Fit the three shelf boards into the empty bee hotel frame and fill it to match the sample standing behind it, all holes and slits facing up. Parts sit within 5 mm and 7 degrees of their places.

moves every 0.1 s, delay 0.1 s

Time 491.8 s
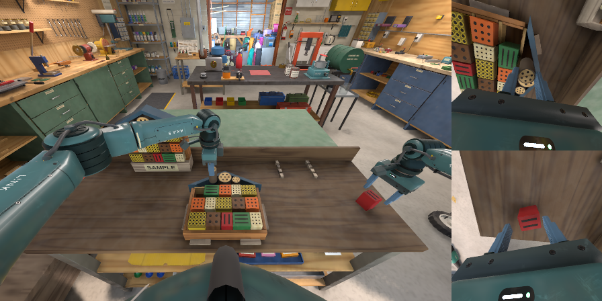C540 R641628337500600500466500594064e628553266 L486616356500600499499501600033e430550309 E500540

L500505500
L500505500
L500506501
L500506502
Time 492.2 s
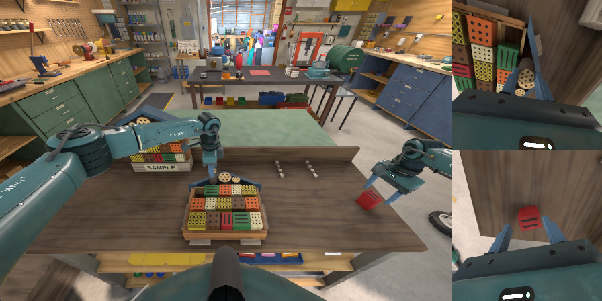C540 R641628337500600500466500594064e628553266 L485618356500600499499501600033e430551309 E500540

L501505502
L501505501
L500505501
L500506501
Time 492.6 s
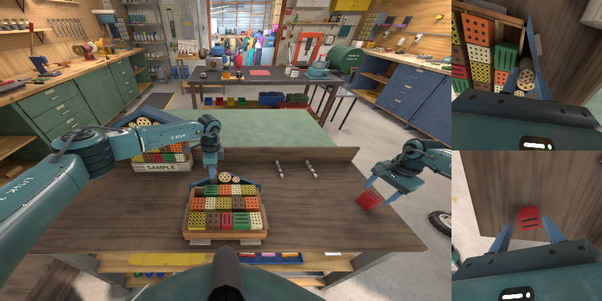C540 R641628337500600500466500594064e628553266 L486621357500600499499501600033e431552309 E500540

L500506501
L500506500
L499506500
L499506500
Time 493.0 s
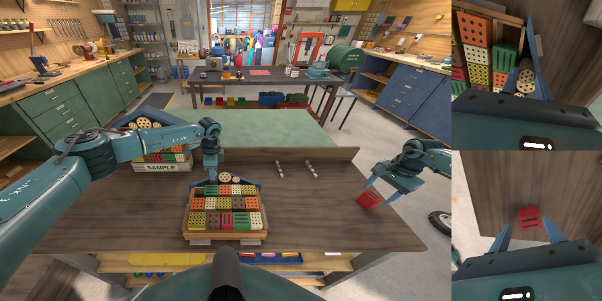C540 R641628337500600500466500594064e628553266 L486623356500600499499501600033e431554308 E500540

L500506501
L500506501
L500506502
L500506502
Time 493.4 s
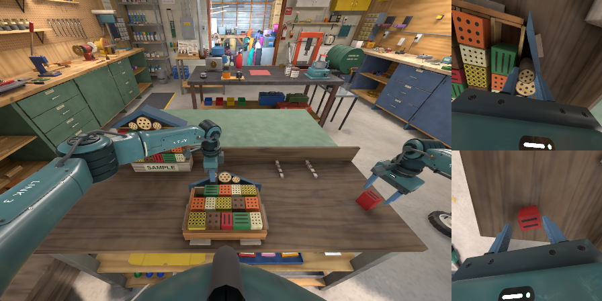C540 R641628337500600500466500594064e628553266 L486626357500600498499502600033e432555308 E500540

L500506502
L500506501
L499506501
L499506501
